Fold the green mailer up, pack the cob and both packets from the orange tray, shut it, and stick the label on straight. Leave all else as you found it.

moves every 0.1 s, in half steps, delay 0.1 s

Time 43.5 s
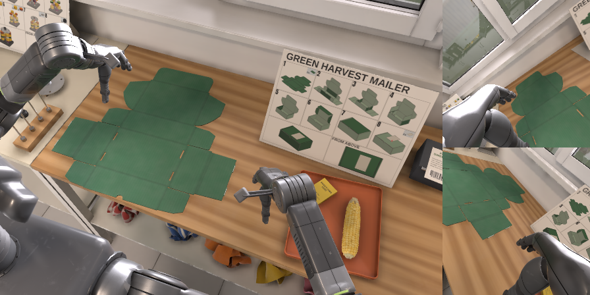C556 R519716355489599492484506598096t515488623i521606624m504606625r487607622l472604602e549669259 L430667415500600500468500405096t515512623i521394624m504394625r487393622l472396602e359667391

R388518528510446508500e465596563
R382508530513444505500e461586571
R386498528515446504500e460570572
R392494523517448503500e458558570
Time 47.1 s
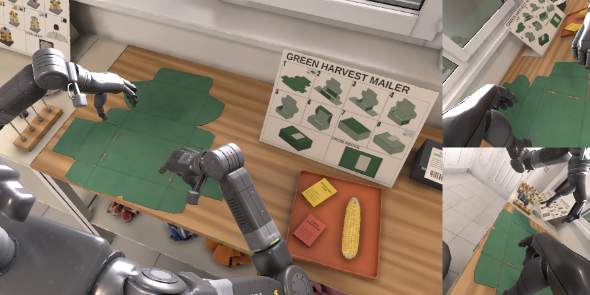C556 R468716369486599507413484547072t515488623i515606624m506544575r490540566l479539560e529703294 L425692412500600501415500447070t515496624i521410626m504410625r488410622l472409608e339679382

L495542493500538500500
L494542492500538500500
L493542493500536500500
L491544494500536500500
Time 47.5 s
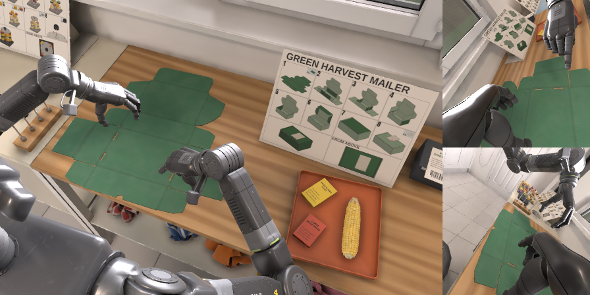C556 R468716369486599507413484547072t515488623i515606624m506544575r490540566l479539560e529703294 L424701411500600500404500472070t515496624i521410626m504410625r488410622l472409608e336683379

L490544492500538500500
L492544491500538500500
L492544491500538500500
L491544494500538500500
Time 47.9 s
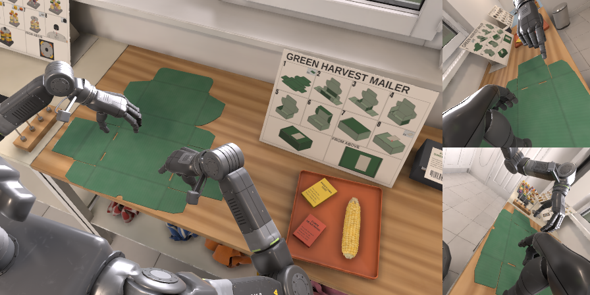C556 R467716369486599507413484547072t515488623i515606624m506544575r490540566l479539560e529703294 L423711410500600500400500499070t515496624i521410626m504410625r488410622l472409608e335686377

L491546494500538500500
L492548491500538500500
L494534492500528500500
L498514497
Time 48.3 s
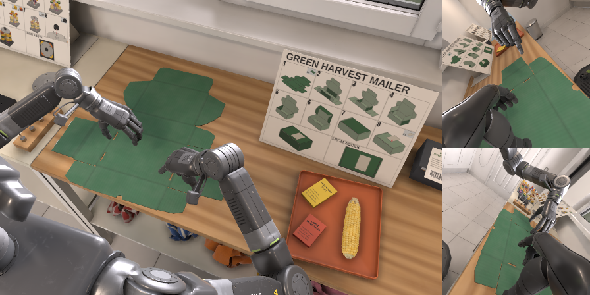C556 R468716369486599507413484547072t515488623i515606624m506544575r490540566l479539560e529703294 L421721409500600500403500526070t515496624i521410626m504410625r488410622l472409608e336689376

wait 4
L499496498
hold
L499496498
hold
hold
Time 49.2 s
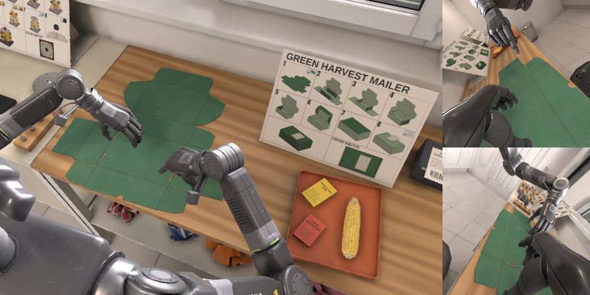C556 R468716369486599507413484547072t515488623i515606624m506544575r490540566l479539560e529703294 L421722409500600500404500528070t515496624i521410626m504410625r488410622l472409608e337689376

R501532497t500501500i500499500 L505538494
R502568496t500506502i500494502 L512578492
R499588496t500511501i500489501 L513586491
R499582498t500514500i500485498 L511566495
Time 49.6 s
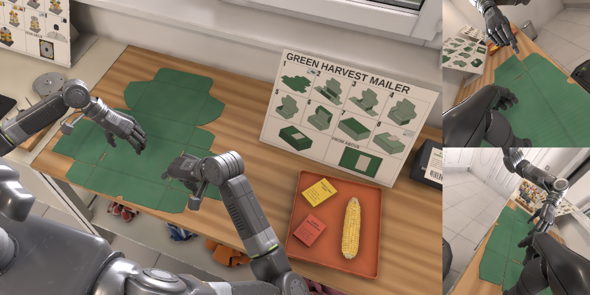C556 R468725369486599507413484547067t515491624i515602625m506544575r490540566l479539560e528705291 L423732408500600500404500528070t515496624i521410626m504410625r488410622l472409608e338693374

R496550498t500511498i500488496 L509550496
R499516498t500509493i500490489 L505538497
R499500498t500511486i500490484 L501522497
Rt501510485i500497492 Lt499498500
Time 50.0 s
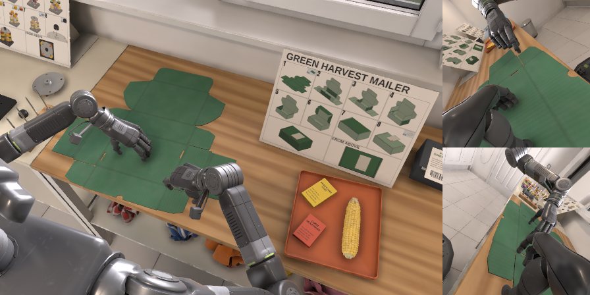C556 R467735368486599507413484547044t515506622i515585620m506544575r490540566l479539560e526708287 L425740407501600500404501528071t516497624i521411626m504412625r488410622l472409608e340696372

Rt500504491i500498494
Rt499501498i500499499 Lt499497500m499498501
Rt499504500i500494498m500500498r500501498l500501498 Lm499497501
Rt500501499i500499499m500499500r500501500l500501500 Lt499496501
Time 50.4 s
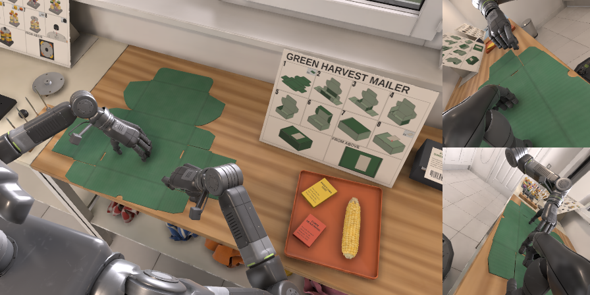C556 R467735368486599508413484547032t516514609i516579609m506544575r490540566l479539560e526708287 L425740407501600500404501528071t516498624i521412625m504412625r488410622l472409608e340697372

R501498504 Lm499496501
Ri500502499m500500501r500500501l500499501 Lt499495501i500498500
R501498504
hold
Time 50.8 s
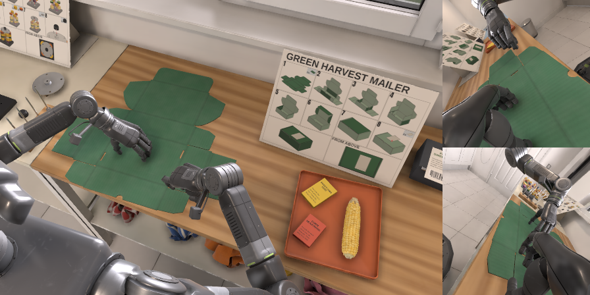C556 R467734368486599508413484547030t516516608i516578608m506543575r490540566l479539560e526708287 L425740407501600501404501528071t515497625i521411625m504412625r488410622l472409608e340697372

Rt500500499 Lt499495500m499495501
Lt498494500
R501512502502500503500
R500534500503500508500
R500546500504500509500 Lm499495501
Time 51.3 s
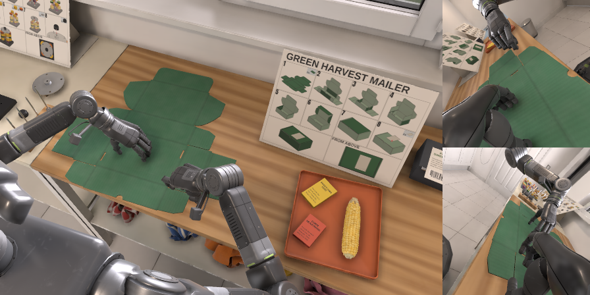C556 R467736368484598509414482547030t516516607i516578608m506544575r490540566l479539560e526708287 L424740407501600501404501528071t515497624i521411625m504411625r488410622l472409608e340696372

R499542503503500508500 Lt498494500
R492526506
R480512509501500502500
R477498509505500507500 Lt498493500m499494502
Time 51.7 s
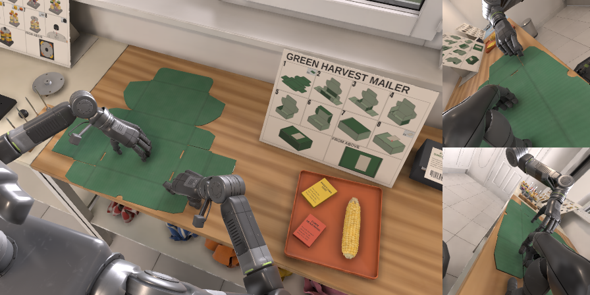C556 R466743369480597510415478547030t516516607i516578608m506544575r490540566l479539560e523711284 L424740407501600501404501528071t515497624i521411625m504411625r488410622l472409608e340697372

R489488505510500518500
R497482502514500527500
R499480503514500531500
R498478504512500528500
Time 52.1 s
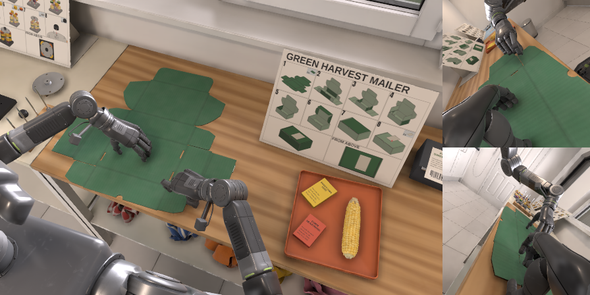C556 R464741370468593518418463544032t515514608i516578608m506544575r490540566l479539560e522712281 L425740407501600501404501528071t515497624i521410625m504412625r488410622l472409608e340697372

R493476505510502522500t501503499 Lt498492501
R489476505507502514500 Lm500493502
R486478507
R484482509 Li500501500m500492502
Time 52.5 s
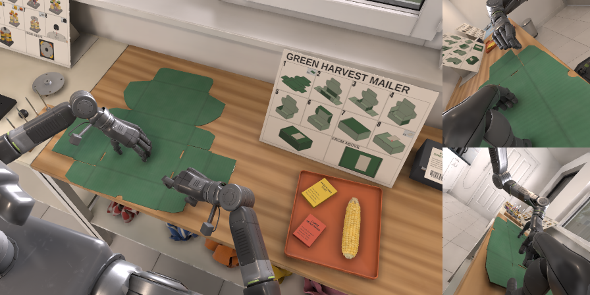C556 R463736370456586524424450542030t516516607i516578608m506544575r490540566l479539560e520713277 L425740407501600501404501528070t515496625i521410625m504411625r488410622l472409608e340697372

R490482507t499500500
R491484504t499499500 Lt499496500m499496501
R491484504 Lt500495500i500502500m500501500
R487484506499500498500 Lt500491500i500504500m500503500
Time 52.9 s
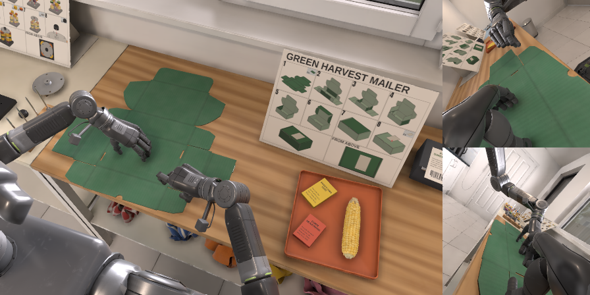C556 R460732371456586524424450542030t516516607i516578608m506544575r490540566l479539560e520713278 L424739407501600501404501528070t515495625i521411625m504411625r488410622l472409608e340697372

R486484507 Lt500491500m500502500
R481484508497498495500 Lt500492500
R478488508493500490500 Lt500494500i500502500
R475488510493500486500 Lt500495500i500501500m500500501
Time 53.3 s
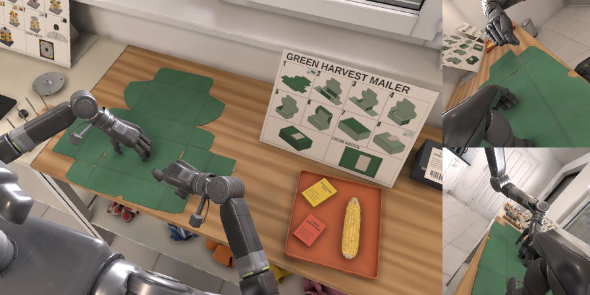C556 R457729372458588523423452542030t516516607i516578608m506544575r490540566l479539560e520713281 L425740407501600501404501528070t515497624i521412625m504412625r488410622l472409608e340697372

R472488512490500482500 Lt500495500
R469490514489500481500 Lt500496500
R464494515490500478500 Li500499500
R461498514492500481500 Lm500499500
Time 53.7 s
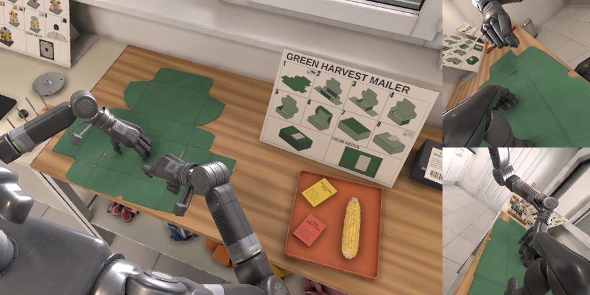C556 R451727374470594516418466545030t516516607i516578608m506544575r490540566l479539560e520712291 L425740407501600501404501528070t515497624i521412625m504412625r488410622l472409608e340697372

R460502516494500487500 Lt500497500
R459508514495500493500 L496522498t500497501
R457514515498500497500
R459520514500500500500
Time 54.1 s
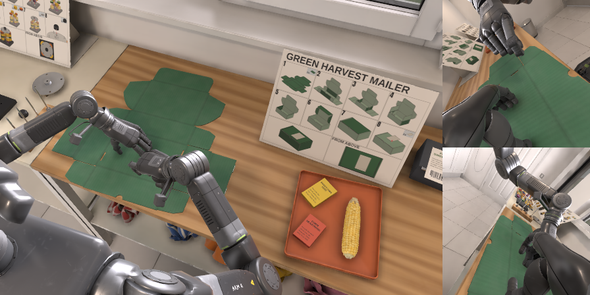C556 R444728377478597512415475547030t516516607i516578608m506544575r490540566l479539560e515713301 L425740407501600501404501528070t515497624i521412625m504412624r488410622l472409608e340697372

R463528513503500505500
R471534510504500509500
R480538509504500509500
R486536505505500507500
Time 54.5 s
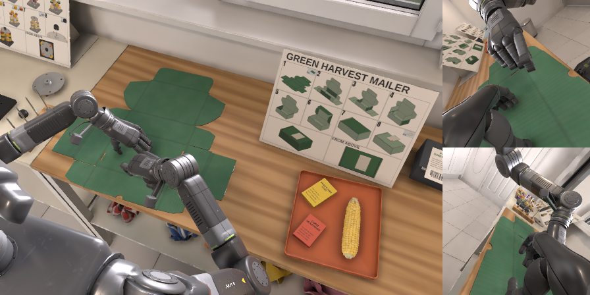C556 R436734379475596513416472546030t516516607i516578608m506544575r490540566l479539560e509715302 L425740407501600501404500528070t515497624i521412625m505412624r488410622l472409608e340696372

R489534502505500507500
R503506501499500498500
R521458495493500486500
R540422494490500478500
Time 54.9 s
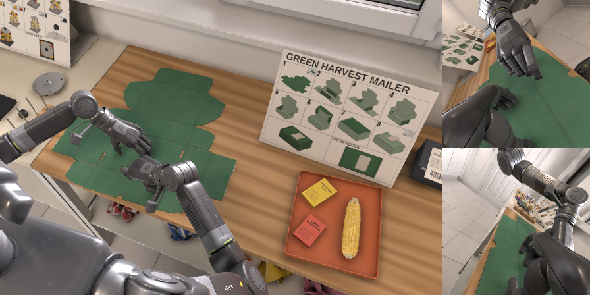C556 R434738379474596514416470546030t516516607i516578608m506544575r490540566l479539560e507717300 L425740407501600501404500528070t515497624i521412625m504412624r488410622l472409608e340696372

R555416491489502476500e533462545
R569434498489500481500e537462535
R582456514491500487500
R587482537
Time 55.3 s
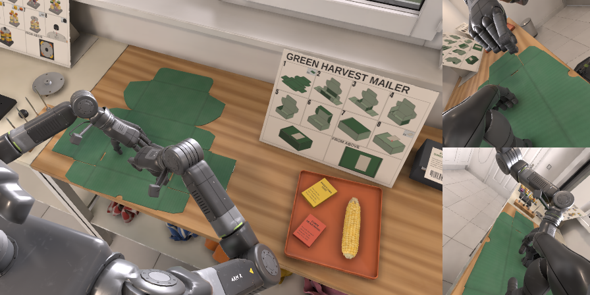C556 R447723378488599507413486548030t515516607i516578608m506544575r490540566l479539560e514710308 L425740407500600501404500528070t515497624i521412625m504412624r488410622l472409608e340697372

R583500560498500497500
R574510573
R569512579
R563516581501500502500
